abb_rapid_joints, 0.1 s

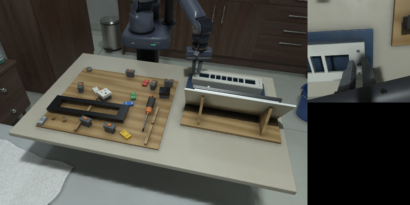R joints -39 51 72 0 57 32, 474 336 65, 0 0 -100, 13 -99 0, 14. Torso joints 492. Base. Camera 1493 271 715, -76 -10 -64, -14 99 0
MoveAbsJ [-39.1,51.5,71.6,-0.1,56.8,31.9], vmax, fine, tool0;
g_MoveTo 13.8;
Set_torso [492.1];
Set_base [0.0,0.0,0.0];

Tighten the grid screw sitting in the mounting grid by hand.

MoveAbsJ [-39.0,51.4,71.6,0.0,56.8,1.3], vmax, fine, tool0;
Set_base [0.0,-0.1,0.0];
